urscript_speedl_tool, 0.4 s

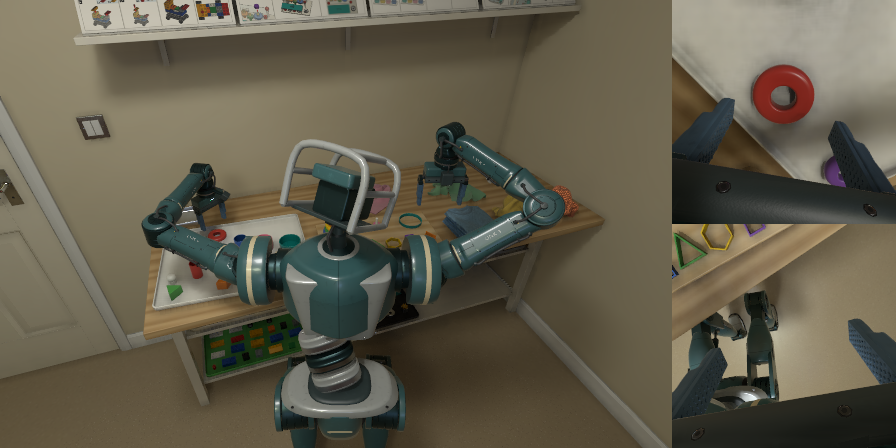R 304 620 970, 0 100 0, 100 0 -1, 110. L -472 828 1166, 0 100 0, -59 0 -81, 86. Base. Camera 909, -1 59 81, 100 1 0

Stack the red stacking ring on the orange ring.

speedl(in_tool([0.000, 0.000, 0.000, 0.00, 0.00, 0.00]), a=5) # right
rq_move(0) # right
speedl(in_tool([-0.003, 0.000, 0.043, 0.00, 0.00, 0.00]), a=5) # left
rq_move(56) # left
set_base([0.000, 0.000, 0.000])
